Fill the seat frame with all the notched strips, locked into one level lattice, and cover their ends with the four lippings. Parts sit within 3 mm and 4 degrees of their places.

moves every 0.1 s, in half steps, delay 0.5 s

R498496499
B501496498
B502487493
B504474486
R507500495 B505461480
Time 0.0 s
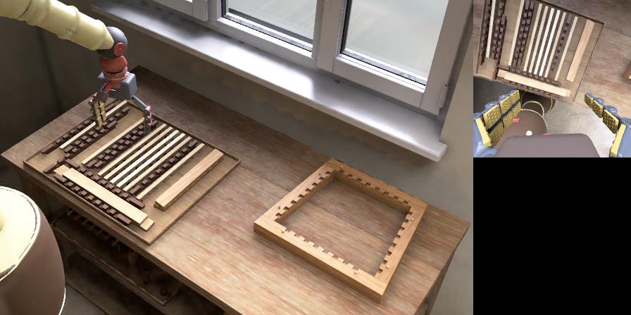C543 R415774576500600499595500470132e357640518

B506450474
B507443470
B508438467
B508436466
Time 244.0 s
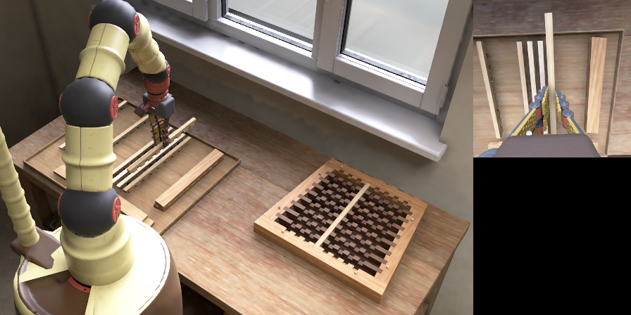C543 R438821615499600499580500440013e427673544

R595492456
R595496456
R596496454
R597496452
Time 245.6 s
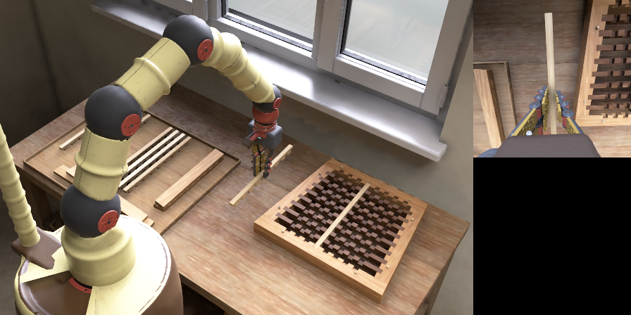C543 R518819577499600499580500440013e469671523

R580494458
R574494464
R567494467
R562498469
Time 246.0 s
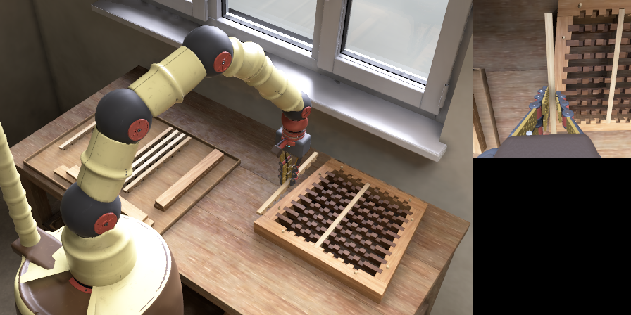C543 R538818568499600499580500440013e479675519

R557500473
R550504478
R537514484501502498500
R522522490
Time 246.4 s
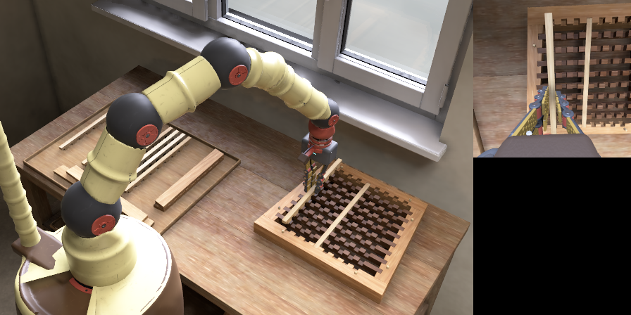C543 R555818560499600499580500440013e488679514

R508526493
R502522497
R498516499
R497510498
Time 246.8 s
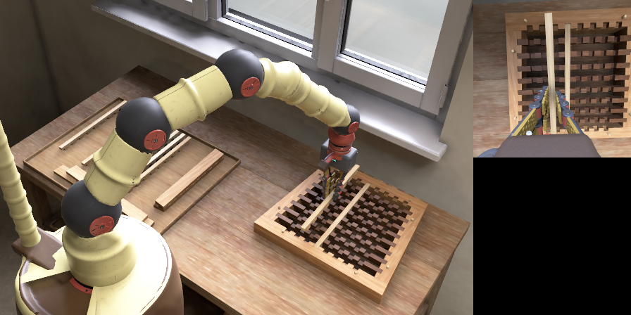C543 R567819555500600499580500440013e495684511

R497504498
hold
hold
hold
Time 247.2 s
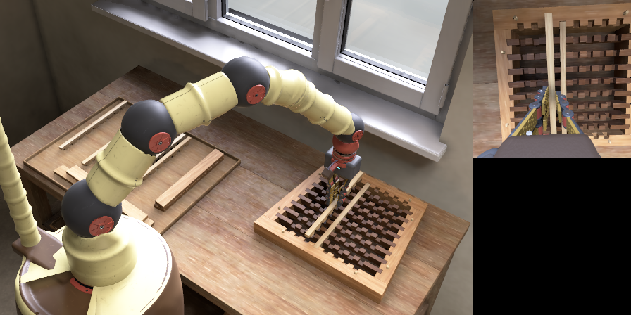C543 R570825554500600500580500439013e498689511

hold
R497496501
hold
hold
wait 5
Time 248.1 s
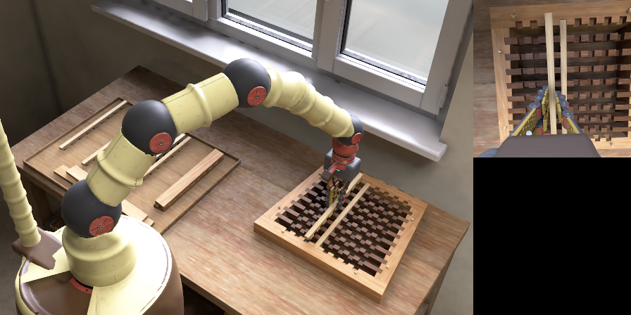C543 R570826554500600500580500439013e499690511

R495496501
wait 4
R497496501
R499498502
R499500502
hold
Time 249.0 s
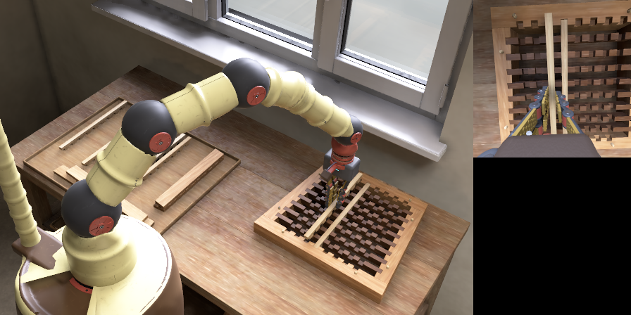C543 R569827554500600500580500439013e499690511

R498496499
R498496499
hold
hold
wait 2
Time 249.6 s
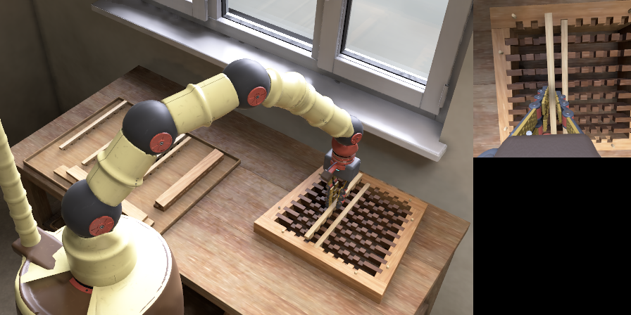C543 R570827554500600500580500439013e499691512

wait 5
R497498498
hold
hold
R497496501
hold
hold
R498496499
hold
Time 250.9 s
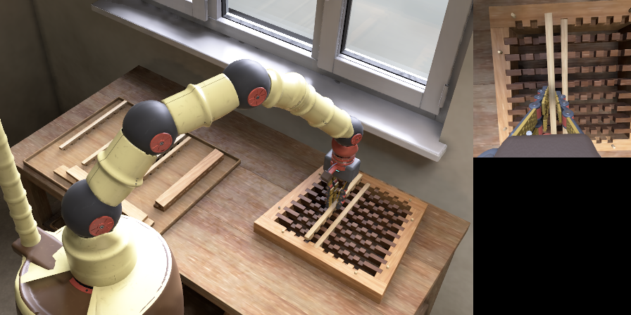C543 R570828554500600500580500439013e499691512

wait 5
R496496500
hold
hold
R497496498
hold
hold
hold
hold
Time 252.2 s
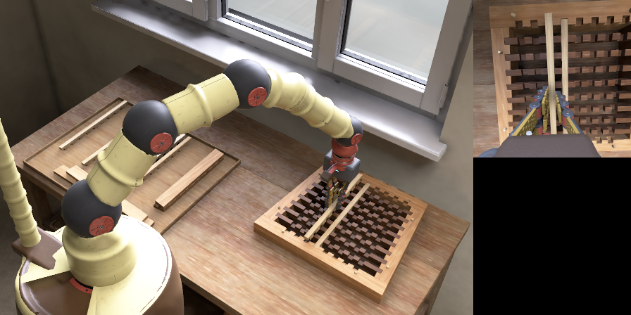C543 R569828554500600500580500439013e499691512

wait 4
R497498501
R497500501
R497502501
R497504498
R497506498
R497506498
R497504501
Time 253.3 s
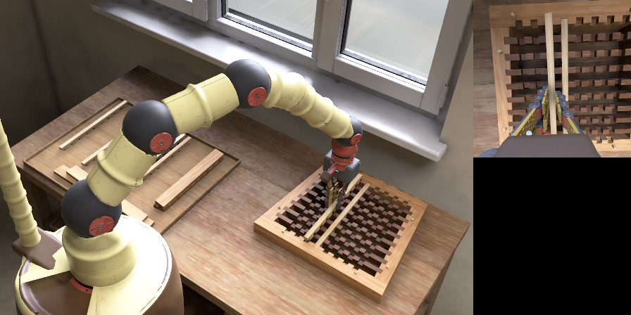C543 R569828554500600500580500439013e499691512

R497504501
R498502499
R497502498
hold
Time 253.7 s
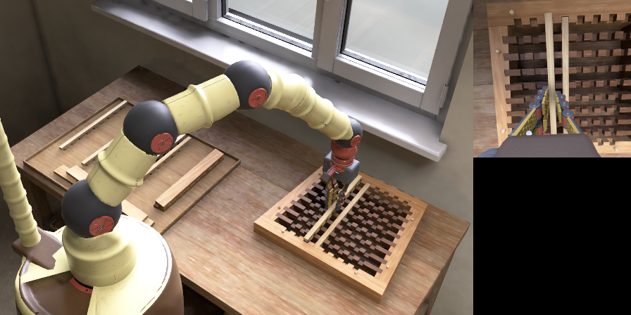C543 R569830554500600500580500439013e499692512

hold
hold
hold
hold
